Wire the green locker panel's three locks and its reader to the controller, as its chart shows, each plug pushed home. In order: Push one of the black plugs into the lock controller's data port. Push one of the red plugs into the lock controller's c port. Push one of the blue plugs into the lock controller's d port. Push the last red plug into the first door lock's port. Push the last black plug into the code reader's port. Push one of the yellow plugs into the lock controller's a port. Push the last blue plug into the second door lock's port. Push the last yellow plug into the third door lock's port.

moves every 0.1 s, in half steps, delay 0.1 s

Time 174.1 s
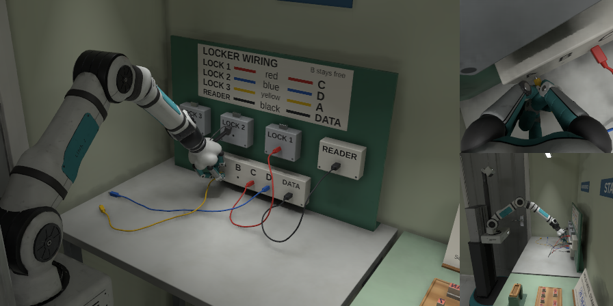C524 R493682617544578544467560427021t500520622i479506583m513514643r487511642l511514600e434576510

Rt500507487m504505499r497506499
Rt500507486m504505499r497505499
Rm504506500r497506499
Rt500507489m501504503r498507503
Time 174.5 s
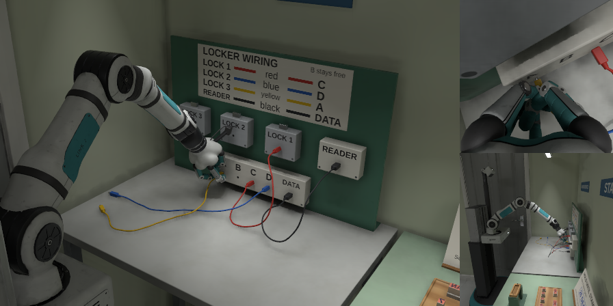C524 R493682617544578544467560427029t500520621i479506583m516519642r484516641l511514600e434576510

Rm498501502r501503503
Rm497499502r503500502
Rt500507488m498499502r502500502
Rt500507487m500500502r501501502
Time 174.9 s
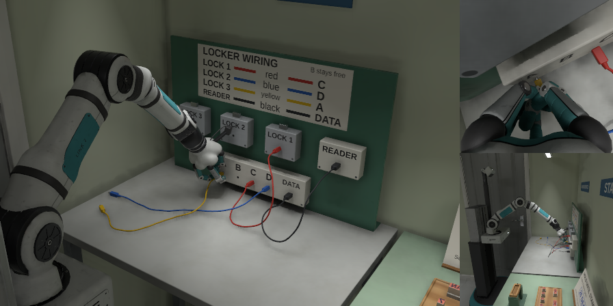C524 R493682617544578544467560427031t500520622i479506583m515521645r485520644l511514600e434576510

Rt500507486r499502503
hold
R495496492500502500500t500507489r500500501
R490496487501504498500
R488498487501504498500
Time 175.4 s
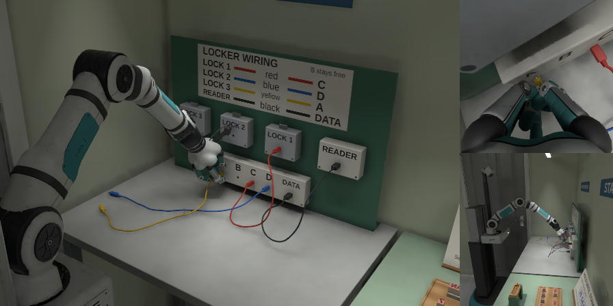C524 R492682616545578544466560428033t500520621i479506583m516521646r484521647l511514600e433575509

R489500485500504500500t500507488
R493498484502506501500t500507487
R494498487t500508486
R495498492500502500500t500508485
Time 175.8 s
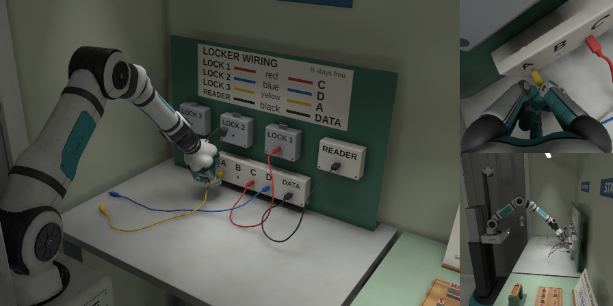C524 R490683613546578543464561429032t500520621i479506583m516521646r484521647l511514600e432574508

hold
R501498496t500507489
hold
hold
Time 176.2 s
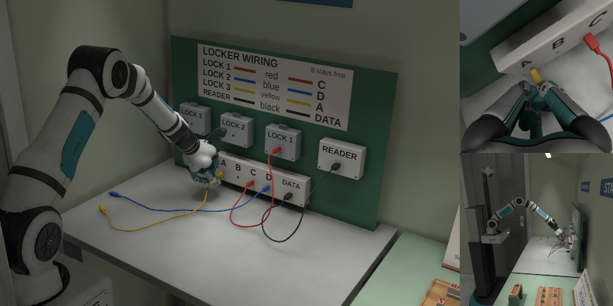C524 R490683613546578542463560429032t500520622i479506583m516521646r484521647l511514600e432574508

Rt500507488
Rt500507487m496495501r504495501
Rt500508486
hold
Rt500507489m496495500r504495500
Rm496495500r504495500
